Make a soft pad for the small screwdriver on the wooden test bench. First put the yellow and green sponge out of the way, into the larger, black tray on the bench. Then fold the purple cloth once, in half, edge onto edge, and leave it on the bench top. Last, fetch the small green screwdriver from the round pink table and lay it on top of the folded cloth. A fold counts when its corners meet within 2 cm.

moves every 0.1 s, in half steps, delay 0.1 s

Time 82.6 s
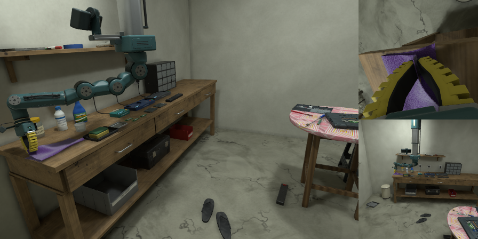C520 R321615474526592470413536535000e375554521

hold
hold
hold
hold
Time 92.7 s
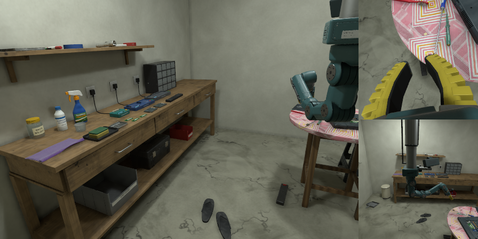C520 R705605592531578554587500450026e663587496

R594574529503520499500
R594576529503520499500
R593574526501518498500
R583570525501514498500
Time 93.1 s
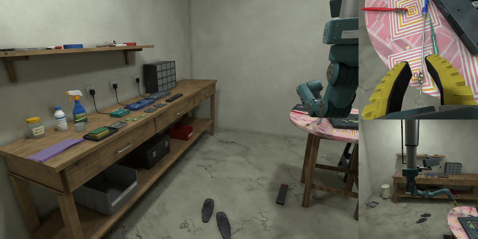C520 R724620598538578549579500438026e670585503

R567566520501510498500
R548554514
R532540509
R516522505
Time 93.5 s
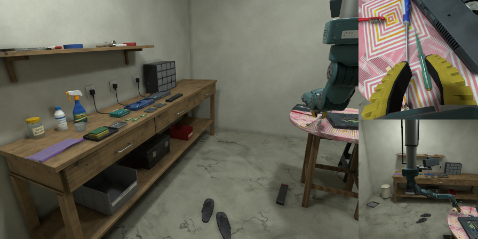C520 R738634603542578546574500433026e677580512

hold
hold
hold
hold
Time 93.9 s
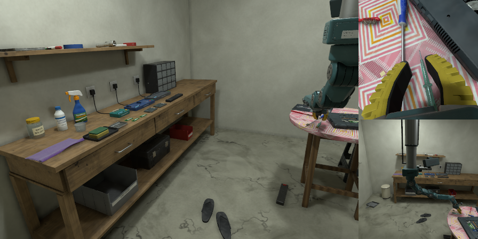C520 R740637603542578546574500433026e679579513

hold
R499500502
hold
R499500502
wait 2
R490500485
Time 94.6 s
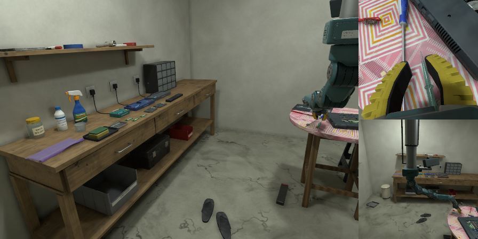C520 R740637603542578546574500433026e678579513

R478500466
R466502450
R465500449
R470498455500498500500
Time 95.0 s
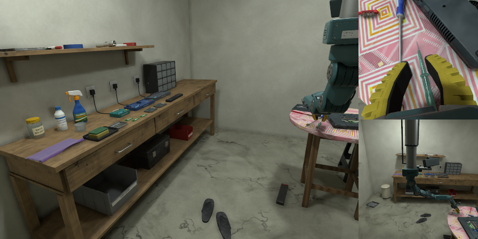C520 R736637597542578546574500433026e675586506

R475500463
R485500478
hold
hold
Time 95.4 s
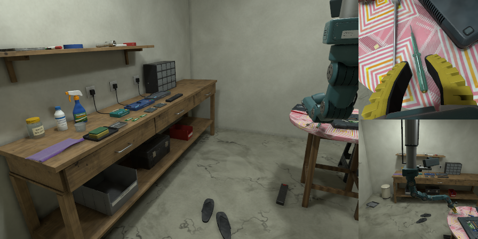C520 R731637589542578547575500433026e671592497

hold
R500510500
R500520500
R499524502
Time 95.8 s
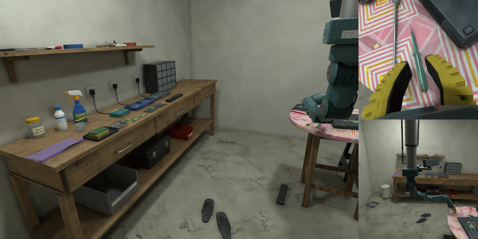C520 R731637589542578547575500433026e671592497

R500526500
R500524500
R500520500
R500512500
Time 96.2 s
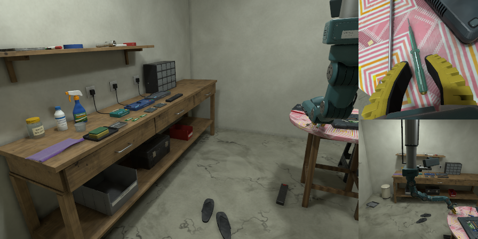C520 R731643590542578547575500433026e671593497

hold
hold
R500500500500500500473
hold
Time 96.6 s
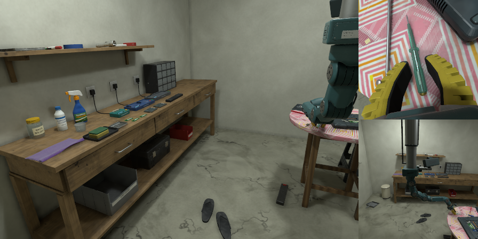C520 R731644590542578547575500433026e671593497

hold
hold
hold
hold
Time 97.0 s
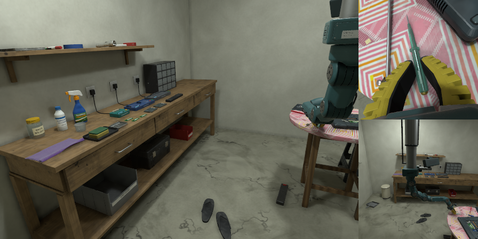C520 R731644590542578547575500433010e671593497

hold
R499482497
R497460494
R493438492
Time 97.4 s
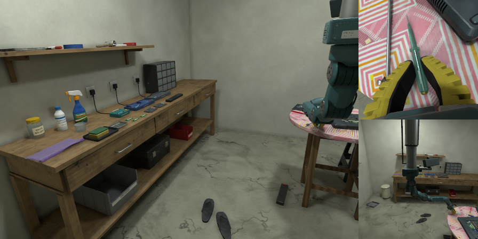C520 R731643589542578547575500433010e671593497

R485428489500496500500
R464426486500482500500
R441432482500468500500
R420444479499456502500
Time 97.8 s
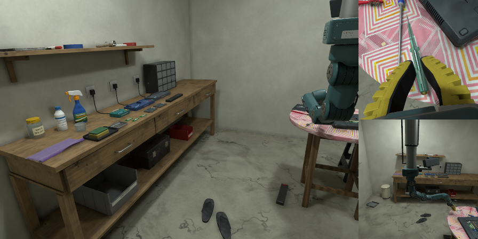C520 R727629587540577549578500438010e669593493

R408452479499448502500
R403458481500444500500
R401460480500442500500
R401460480499442502500
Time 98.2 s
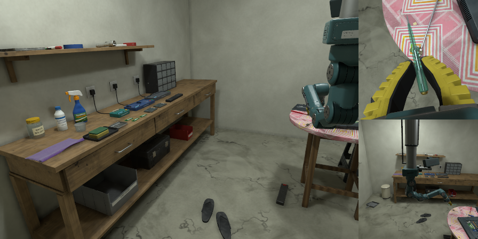C520 R709618582521577560595500468010e665594483

R401458480499442502500
R399458479499442502500
R402460478499444502500
R413464479499448502500
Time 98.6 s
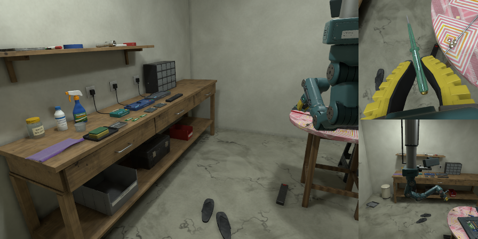C520 R688609577495578563600500509010e663593478

R424468484499456502500
R444476489500466500500
R463486492500478500500
R481494496499488502500
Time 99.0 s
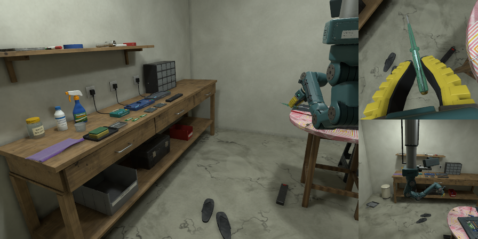C520 R672602574476578558592499539010e662592478

hold
hold
hold
B500501502
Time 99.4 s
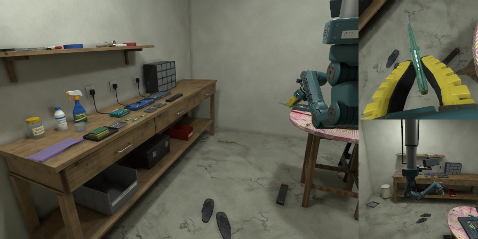C520 R670602573472578556590500544010e662591478

B500502506
B500504511
B500506515
B500509519
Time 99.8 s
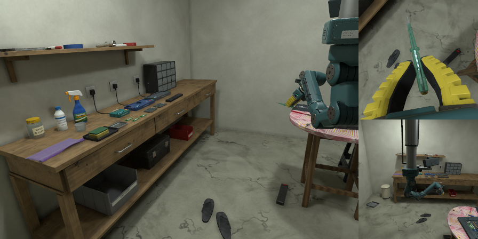C520 R667602574471578556589500545010e661591478

B500511523
B500513528
B501515532
B501518536
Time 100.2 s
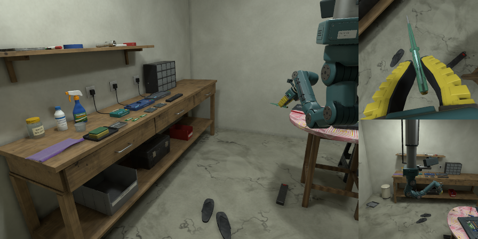C520 R655602576468578554586500551010e655591480

R499498502 B502521540
B503523544
B504526547
B505530550
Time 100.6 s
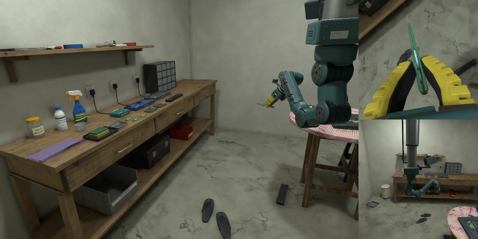C520 R634601579462578550579500561010e644591484

B507533554
B510536558
B513539561
B515543563
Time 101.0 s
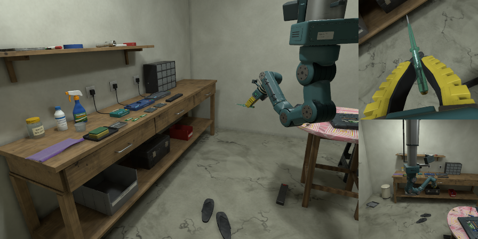C520 R602602582454578543569500572010e628591490

B518546566
B523548569
B527550571
B531552573
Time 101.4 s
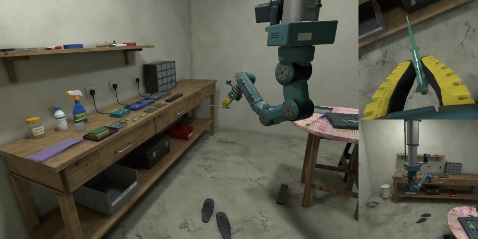C520 R562602583447578533554500584010e605591498

B536552575
B540553577
B545553579
B550552580
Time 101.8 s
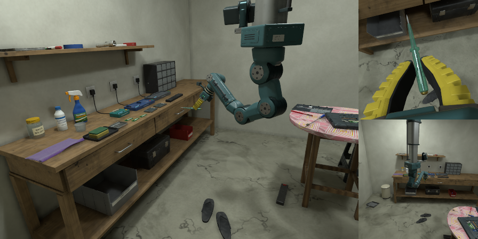C520 R516601581441578521534500594010e576591507

B554550581
B558548581
B562545582
B566541582
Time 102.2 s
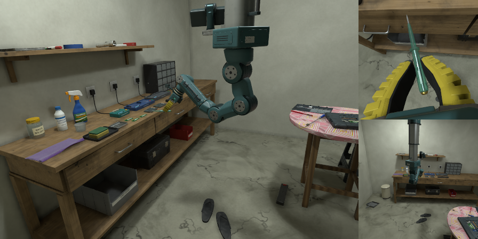C520 R467602574438578506510500599010e544591517

B568537583
B570534583
B571529582
B571523581
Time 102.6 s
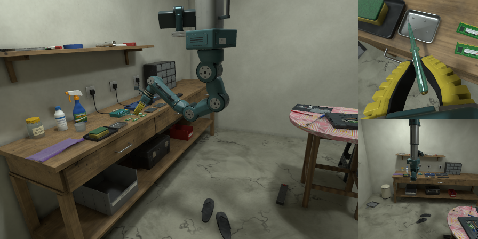C520 R423601563438578491486500599010e511591527

B570518580
B569514580
B567510578
B565505577
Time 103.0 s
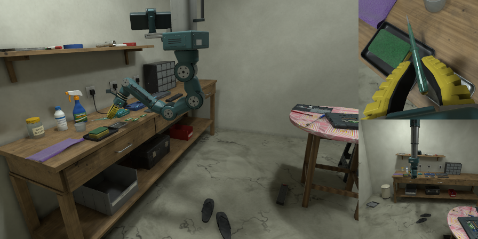C520 R386601550442578476462500593010e481591535

B562501575
B558498573
B554495570
B550493568
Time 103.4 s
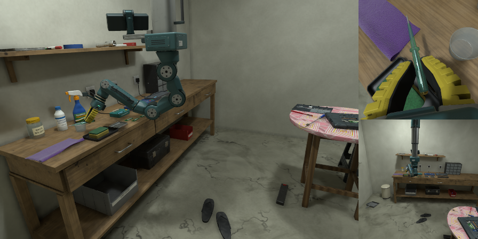C520 R361601535449578464443500582010e456591542

B546491566
B542489563
B537488560
B533488557
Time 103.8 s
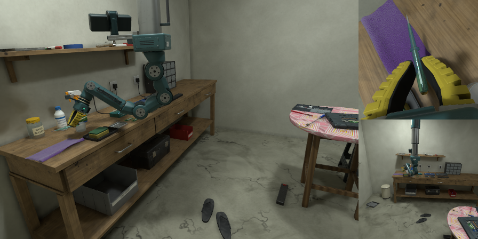C520 R346601521457578455428500569010e438591546

B530489554
B526489551
B522488547
B519489543
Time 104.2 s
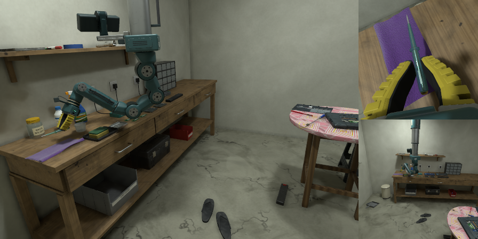C520 R340601508465578448417500556010e427591548

B516490539
B514491535
B512493531
B509494527
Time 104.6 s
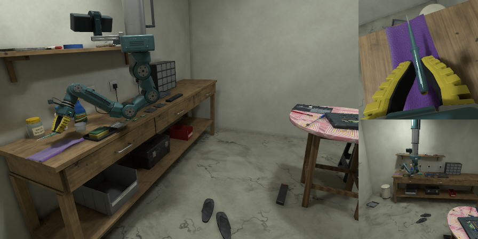C520 R339601500471578444411500546010e420591549

B507494523
B506495518
B504496514
B503498510
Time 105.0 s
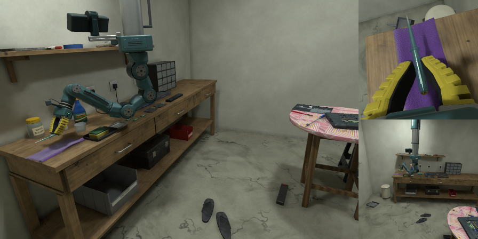C520 R340602494475578442408500540010e417591550

B502499506
hold
hold
hold
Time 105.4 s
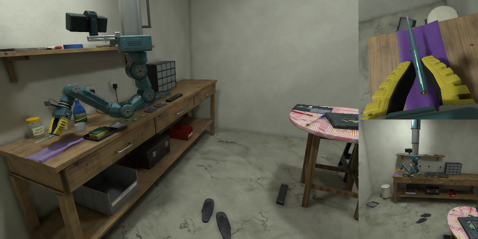C520 R340601493476578442407500538010e417591550

hold
hold
R499522506500502500500
R497544512500504500500
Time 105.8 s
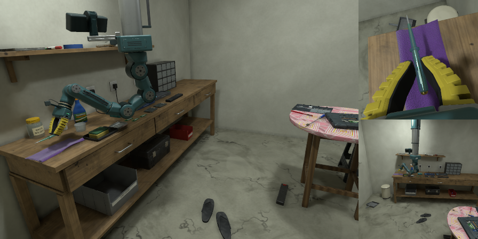C520 R340601493476578442407500538010e417591550

R497562517500506500500
R496566514499506502500
R497556510
R500540504
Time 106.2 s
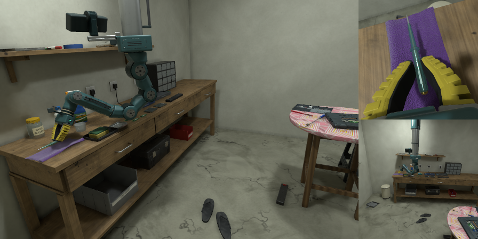C520 R340613495474578442409500541010e421595553

R499518502
R500506500
hold
hold
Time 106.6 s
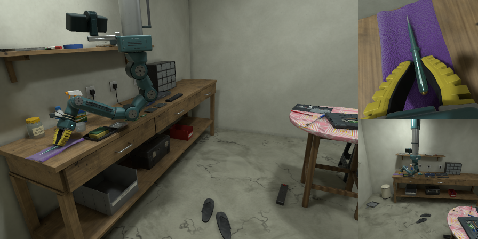C520 R339618496474577442409500541010e422596554

R500500500500502500522
hold
hold
hold
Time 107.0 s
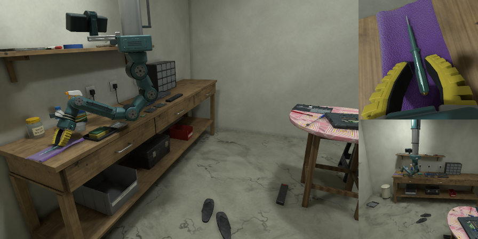C520 R339618496473577443409500542028e422597554

R500496500
R500484500
R500470500500500500505
R501454498
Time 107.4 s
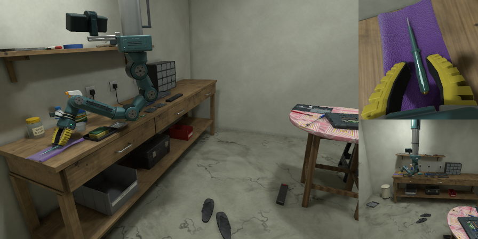C520 R339616496473577443409500542029e422596554

R506442497501498498522
R511430493
R514426492500500500515
R513440494
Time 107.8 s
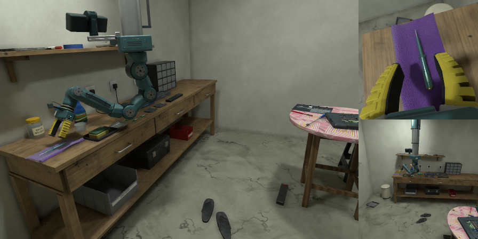C520 R341603495474578443409500542057e420593552

R510460494
R504480498
hold
hold
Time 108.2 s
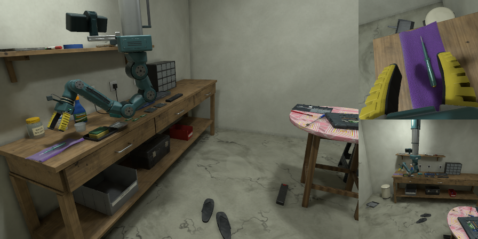C520 R343596494473578443409500542061e418591550

hold
hold
hold
hold
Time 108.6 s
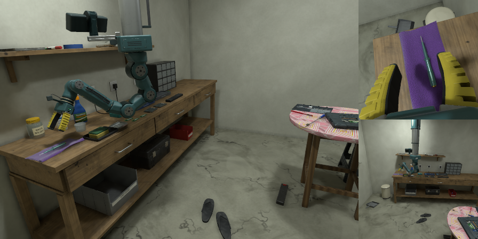C520 R343596494474578443409500542061e418591550

hold
hold
hold
hold
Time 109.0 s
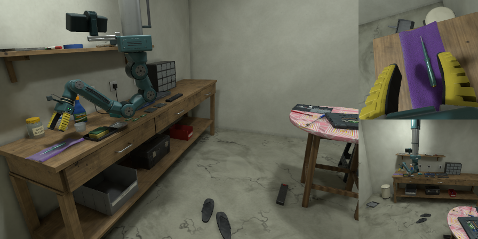C520 R343596494474578443409500542061e418591550

done
